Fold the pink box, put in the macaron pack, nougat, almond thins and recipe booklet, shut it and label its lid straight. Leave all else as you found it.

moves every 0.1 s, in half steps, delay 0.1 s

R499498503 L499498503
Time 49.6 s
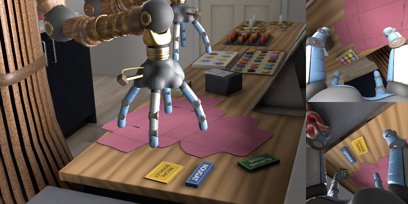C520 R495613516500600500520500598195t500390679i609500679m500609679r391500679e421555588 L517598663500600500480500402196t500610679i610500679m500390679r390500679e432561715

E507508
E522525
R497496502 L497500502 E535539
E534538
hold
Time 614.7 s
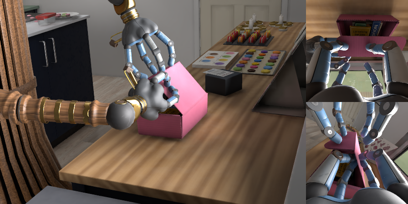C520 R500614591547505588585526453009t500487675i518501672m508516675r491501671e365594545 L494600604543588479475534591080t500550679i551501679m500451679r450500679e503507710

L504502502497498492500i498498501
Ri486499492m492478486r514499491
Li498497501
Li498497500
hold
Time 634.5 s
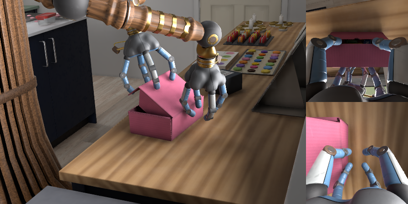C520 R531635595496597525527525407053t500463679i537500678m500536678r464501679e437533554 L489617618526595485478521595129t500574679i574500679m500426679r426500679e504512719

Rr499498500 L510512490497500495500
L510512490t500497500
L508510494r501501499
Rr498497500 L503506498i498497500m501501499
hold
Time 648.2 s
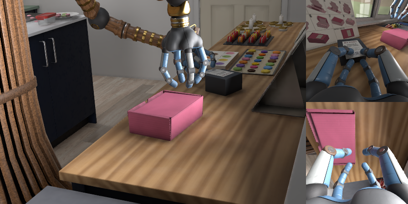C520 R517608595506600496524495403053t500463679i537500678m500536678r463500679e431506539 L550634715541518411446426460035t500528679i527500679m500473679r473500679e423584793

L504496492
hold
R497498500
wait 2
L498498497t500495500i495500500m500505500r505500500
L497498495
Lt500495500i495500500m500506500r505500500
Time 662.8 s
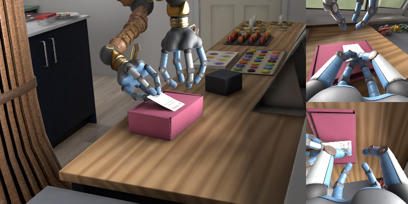C520 R516609595506600496524495403053t500463679i537500678m500536678r463500679e431506539 L490625612559535427469426440002t500511679i512500679m500489679r489500678e478566757

R497510502
R497510502
R497508502
R495508503
R494510502
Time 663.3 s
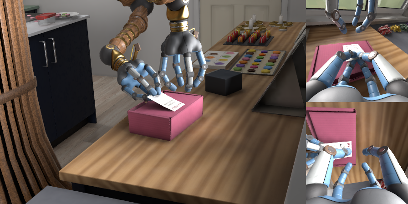C520 R516612595506600496524495403053t500463679i537500678m500536678r463500679e431508539 L490625612559535427469426440002t500511679i512500679m500489679r489500678e478566757

R494508502
R493506500 Lm499511493r511500493
R494508502
R494508502
R494508502
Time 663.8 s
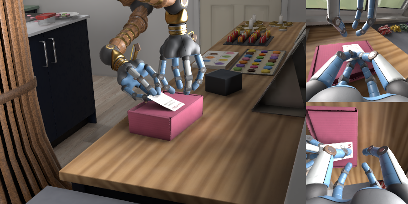C520 R515615596506600496524495403053t500463679i537500678m500536678r463500679e431510539 L490625612559535427469426440002t500511679i512499679m500489679r489500678e478566757

R494510502 Lr509500495
R495510503e505506507
R494510502
R496510501
R498510501
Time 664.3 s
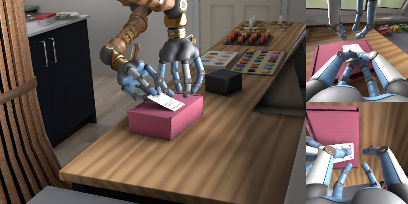C520 R514618596506600496524495403053t500463679i537500678m500536678r463500679e431511539 L490625612559535427469426440002t500511679i511499679m500489679r489500678e478566757

R498508501
R496508501
R496510501
R497510500
R498508501
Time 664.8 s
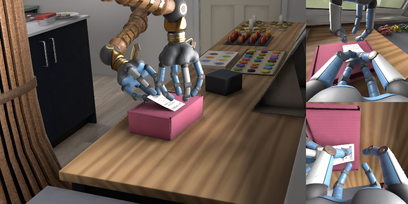C520 R514621597506600496524495403053t500463679i537500678m500536678r463500679e432513540 L490625612559535427469426440002t500511679i511499679m500489679r489500678e478566757

R498508501
R498510501
R497510500
R496506501
R496504501
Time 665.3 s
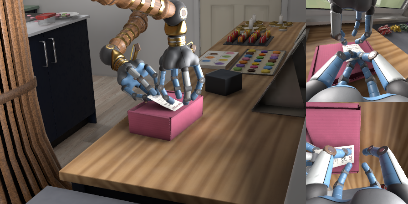C520 R514624597506600496524495403053t500463679i537500678m500536678r463500679e432516540 L490625612559535427469426440002t500511679i511499679m500489679r489500678e478566757

R497504500
R499504498e503502505
R499504498
R497502500
R497504500
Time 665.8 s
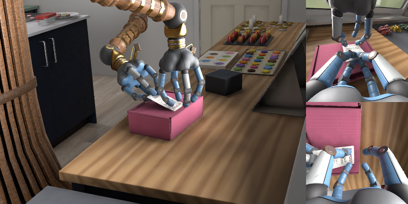C520 R514626596506600496524495403053t500463679i537500678m500536678r463500679e432516541 L490625612559535427469426440002t500511679i511499679m500489679r489500678e478566757

R499504498
R498504501
R497504502
R497504500
R497504500
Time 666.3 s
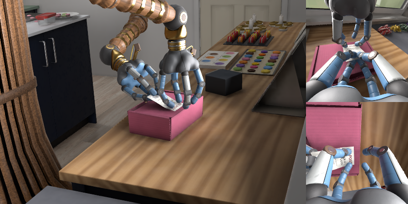C520 R514627597506600496524495403053t500463679i537500678m500536678r463500679e432517541 L490625612559535427469426440002t500511679i511499679m500489679r489500678e478566757

R497504500
hold
R497498500
hold
hold
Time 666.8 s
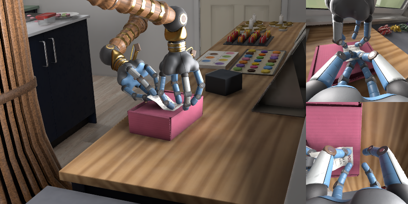C520 R514628597506600496524495403053t500463679i537500678m500536678r463500679e432518541 L490625612559535427469426440002t500511679i511499679m500489679r489500678e478566757

hold
hold
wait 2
R497500500
R497502500
R497504500
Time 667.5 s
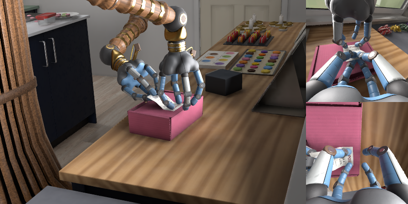C520 R514628596506600496524495403053t500463679i537500678m500536678r463500679e432518541 L490625612559535427469426440002t500511679i511499679m500489679r489500678e478566757

hold
hold
hold
R497504500
Lt499495497i493498496m500511494
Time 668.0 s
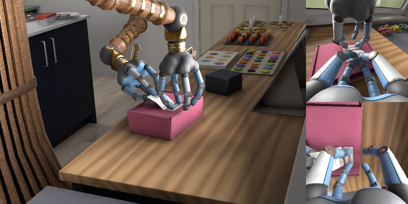C520 R514628597506600496524495403053t500463679i537500678m500536678r463500679e432518541 L490625612559535427469426440002t500511679i511499679m500489679r489500678e478566757

hold
hold
Lt500497498i495498498m500507496r506500497
L497496500t500499499i499500499m500502499r502500499
Rr500499500 L498494501t500501500i501500500m500499500r499500500
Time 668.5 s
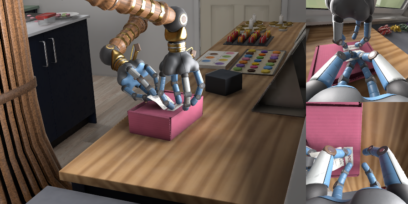C520 R514628597506600497524495403053t500463679i537500678m500536678r463500679e432518541 L490625612559535427469426440003t500511678i512499679m500489679r488500679e478566757

L498494501t500501500i502500500m500499500r499500500
Lt500502500i502500500m500498500r498500500
L497496502t500503500i503500500m501497500r498500500
L495494503t500505500i504500500m501494499r497500499
L495494506m502495499
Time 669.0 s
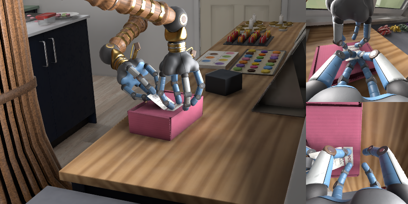C520 R514628596506600497524495403053t500463679i537500678m500536678r463500679e432518541 L490624612559535427469426440010t500514679i515499679m499485680r485500679e479565757

L493496507m502496498r498500500
Rr500501500 L491494509i501501500r498501500
L490494510m501501498r499501501
R499504498r500502500 L487494509m500504498
L487492509m500506497
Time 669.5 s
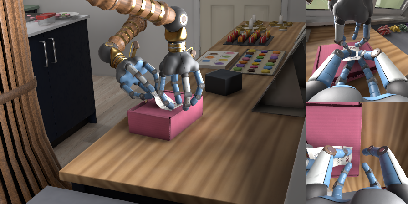C520 R514628597506600497524496403053t500463679i537500678m500536678r463499678e432518541 L488623614559535427469426440022t500518679i517500679m501476680r482500679e478565759

R497502500r500502501 L487492509m499508497
L490494510m499508497
Rr500499500 L491496509m499508497
R499504498 L493496507m500502500
L493496507m500499501
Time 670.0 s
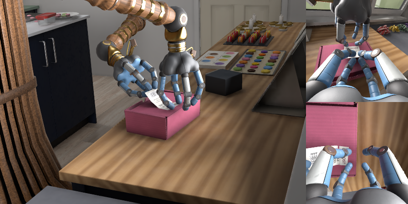C520 R514628597506600497524495403053t500463679i537500678m500536678r463500679e432518541 L486621617559534427469426440014t500518679i517500679m500484677r482500679e477565761

L493496507
L493494507
L491494509m500499501
L491496509
L492496506
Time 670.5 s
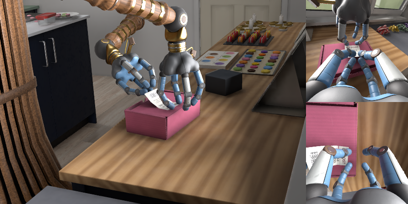C520 R514628597506600497524496403053t500464679i537500678m500536678r463500679e432518541 L484620619559535427469426440016t500518679i517500679m500482679r482500679e477564763

hold
hold
Rt500499501
hold
L497500500
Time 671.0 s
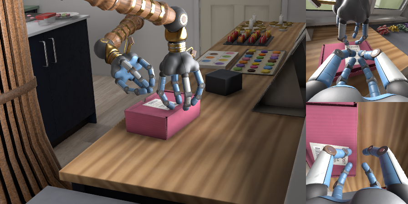C520 R514628597506600497524496403053t500464679i537500678m500536678r463500679e432518541 L484620620559534427469426440016t500518679i517500679m500482679r482500679e476564764

R497504500
hold
L498500501
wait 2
R497502500
Rt500498500
R497500500
hold
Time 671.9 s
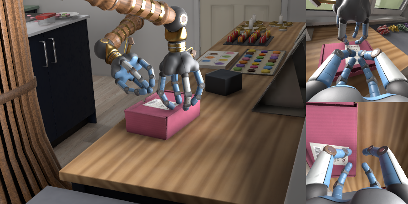C520 R514628597506600497524495403053t500463679i537500678m500536678r463500679e432518541 L484620620559535427469426440016t500518679i517500679m500482679r482500679e476564764

Rt500498501
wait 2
R498500501
R500500503
R501498504
R501500504
R501500504t500499501
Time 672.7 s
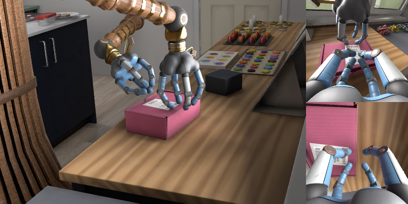C520 R514628597506600496524495403054t500463679i537500678m500536678r463500679e432518542 L484620620559535427469426440016t500518679i517500679m500482679r482500679e476564764

R501498504
hold
R500500503
R501500504
Rt500499500
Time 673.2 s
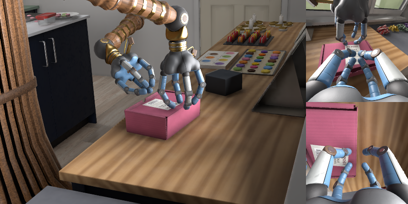C520 R515628598506600496524495403054t500463679i537500678m500536678r463500679e433519542 L484620620559535427469426440016t500518679i517500679m500482679r482500679e476564764

hold
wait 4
R497496500
R497494500
R496490498t500501500
R493490497502500499500
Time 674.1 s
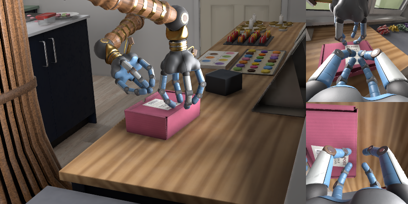C520 R515628599506600496524495403054t500462679i537500678m500536678r463500679e433518543 L484620620559535427469426440016t500518679i517500679m500482679r482500679e476564764

R489492495502500496500
R487494495502502496500
R488494496502502496500
R488496496502500496500
R488496494502500496500
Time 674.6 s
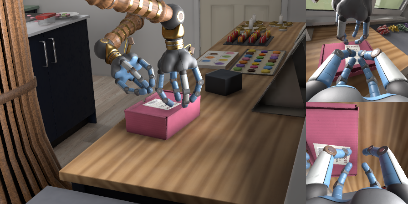C520 R513626598509600498523496403053t500463679i537500678m500536678r463500679e430518539 L484620620559534427469426440016t500518679i517500679m500482679r482500679e476564764

R488498496503500498500
R488498496503500498500
R486498498502500496500
R486496498502500496500
R487498495
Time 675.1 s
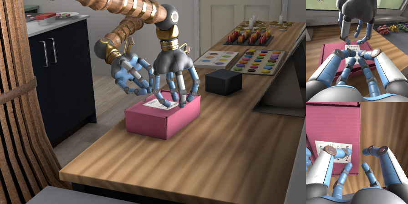C520 R510626597512599500523497403053t500463679i537500678m500536678r463500679e427518535 L484620620559535427469426440016t500518679i517500679m500482679r482500679e476564764

R488500494502502496500
R488500496e491500491
R488500496503500498500
R488498496502500496500
R487500495
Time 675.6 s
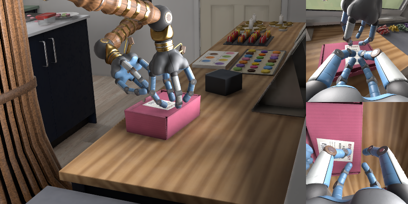C520 R507626596515599502523499403053t500463679i537500678m500536678r463500679e423517531 L484620620559535427469426440016t500518679i517500679m500482679r482500679e476564764

R489504498
R492506499
R494504499
hold
R497500500
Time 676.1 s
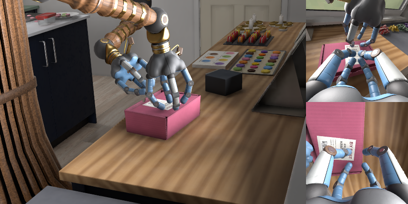C520 R505627595516599502522499403053t500463679i537500678m500536678r463500679e422518530 L484620620559535427469426440016t500518679i517500679m500482679r482500679e476564764

R497502500
hold
R497500500
R497500500
R497502500
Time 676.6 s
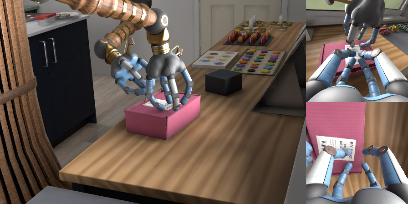C520 R505628595516599502522499403053t500463679i537500678m500536678r463500679e421518530 L484620620559535427469426440016t500518679i517500679m500482679r482500679e476564764

R499502498
R497498500
R498498501r499501501
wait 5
R500500500
R501500502
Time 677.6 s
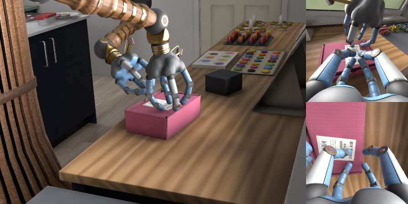C520 R505628595516599502522499403053t500463679i537500678m500536678r463500679e421519530 L484620620559535427469426440016t500518679i517500679m500482679r482500679e476564764

R501500504
R501500504
R501500504
R501498504
R499498506r500499500
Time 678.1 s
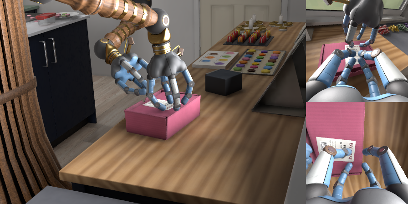C520 R506628596516599502522498403053t500463679i537500678m500536678r463501679e422519530 L484620620559535427469426440016t500518679i517500679m500482679r482500679e476564764

R499500506
R499500506
R502498506
R502500506
R501500504r501497500
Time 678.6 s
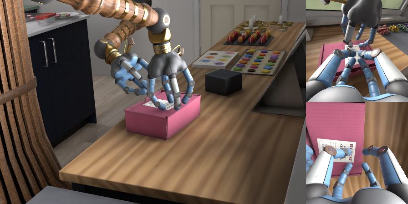C520 R507628597516599502522498403053t500463679i537500678m500536678r462502679e423519531 L484620620559535427469426440016t500518679i517500679m500482679r482500679e476564764

R497498500
hold
hold
Rr501498499
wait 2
R498500501r502498500
hold
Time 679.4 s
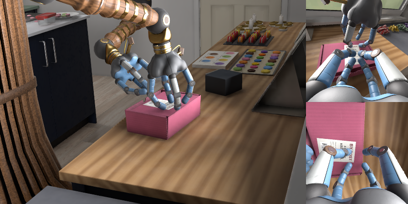C520 R507628597516599502522498403053t500463679i537500678m500536678r463500679e423519531 L484620620559535427469426440016t500518679i517500679m500482679r482500679e476564764

hold
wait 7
R497492500500498500500 L501494509502506499500t500502500i503500500m500498500r498500499
R498486497499496498500r502499499 L507490517504512499500t500508500i508500500m500493500r493500499
R497484495497492500500r501501500 L512490524506516498500t500513500i513500500m500487500r487500500
R495486493496490501500r499501500 L512488528509522499500t500517500i517500500m500483500r483500500
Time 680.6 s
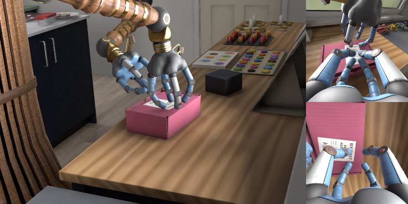C520 R507626597516599502524498403053t500463679i537500678m500536678r464498679e423518531 L485619621556535425466427440020t500520679i520500679m500480679r480500678e478559767

R495488493496488501500r499501500 L517486532509526499500t500512500
R495492493496488501500 L520484532509528499500
R495496493496488501500 L522486531510528498500
R498496494496488501500 L523486530510528498500
R497496495494488499500 L526490526510528500500
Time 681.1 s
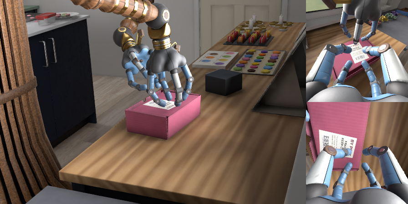C520 R506624595515599499535494407053t500463679i537500678m500536678r464500679e423516530 L489616630538541417451433444054t500537679i536500679m500464679r464500678e484536776

R495496496494488499500 L527492525510528500500
R494496495494486502500e507488507 L528494522510530498500
R495496493494486502500 L528496522510530498500
R495496493496488501500 L529500521512528499500
R495498493496488501500 L535502519510528498500
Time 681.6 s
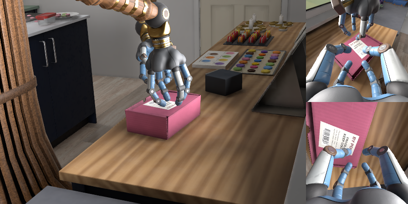C520 R506623594515599496547490412053t500463679i537500678m500536678r464500679e424513531 L496615636515549414436439453054t500537679i537500679m500463679r463500678e485519782

R495498493494488499500 L541502517510528498500
R495498493494488499500 L543504519512528499500
R495498493496488501500 L544506513510528498500
R493500493496488501500 L544508511509526499500
R493500493494488502500 L543510506510526500500
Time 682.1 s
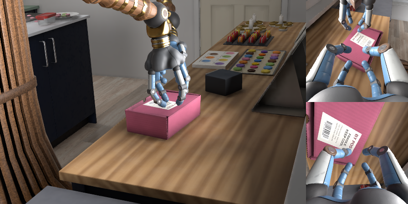C520 R505623592515599493557486419053t500463679i537500678m500536678r464500679e424511531 L507617642494558419424445467054t500537679i537500679m500463679r463500678e483521783

R493500490494486502500e506492505 L543510502512528499500
R493502490496486501500 L542510500510528498500
R494502492496488501500 L539510497510528498500
R494502492494488499500 L534518489510526498500
R494504492494488499500 L529526479510526498500
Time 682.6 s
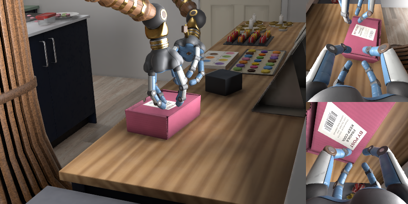C520 R504624590515598490567482428053t500463679i537500678m500536678r464500679e425509532 L519621644474565429416448483054t500537679i537500679m500463679r463500678e489526773

R494504492496488501500 L519534472510524498500
R494502495496490501500 L511534468508518497500e527516417
R495502496496492501500 L498528472506510498500
R496500498498494501500 L489518481
L490508490
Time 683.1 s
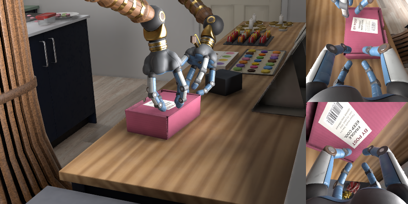C520 R503625588516598487574479436053t500463679i537500678m500536678r464500679e425509532 L524630637461570440414449496054t500537679i537500679m500463679r463500678e496530754

R496498501
hold
hold
hold
R498498501499498498500 L499500498
R498498501
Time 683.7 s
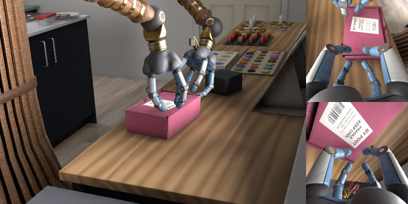C520 R503625588516598487575480437053t500463679i537500678m500536678r464500679e425509532 L523631636462571440414450496054t500537679i537500679m500463679r463500678e496530753

R498500501 L496498498
R499504498 L495498496
R499504498
R497504500
R497502500e509500509
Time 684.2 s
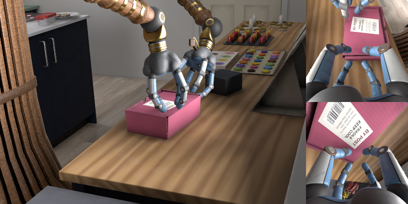C520 R503626588517598487575479438053t500463679i537500678m500536678r464500679e425509532 L523631635462571440414450496054t500537679i537500679m500463679r463500678e496531752

R500502500
R500500500
R497502500
hold
R497498500
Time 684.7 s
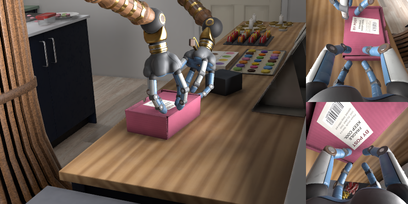C520 R504627588517598487575479438053t500464679i537500678m500536678r464500679e426509533 L523631635462571440414450496054t500537679i537500679m500463679r463500678e496531752

Rt500499500
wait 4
R496498498
R496500498
hold
hold
R499502498
R500502500
R501500502
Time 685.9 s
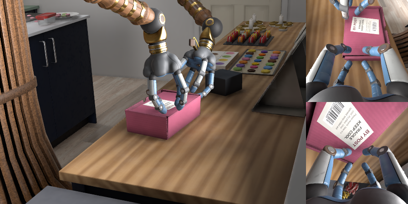C520 R503627588516598487575479438053t500463679i537500678m500536678r464500679e426509533 L523631635462571440414450496054t500537679i537500679m500463679r463500678e496531752

hold
R500500503
R501500504
R501500504
R500500503
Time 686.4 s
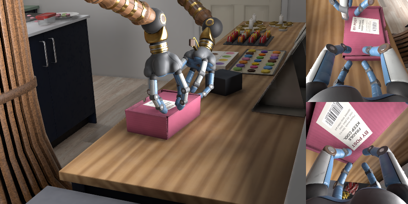C520 R504627589516598487575479438053t500464678i537500678m500536678r464500679e426509533 L523631635462571440414450496054t500537679i537500679m500463679r463500678e496531752

R500500503
R502500503
R502500503
R500502503t500498501
R501500504
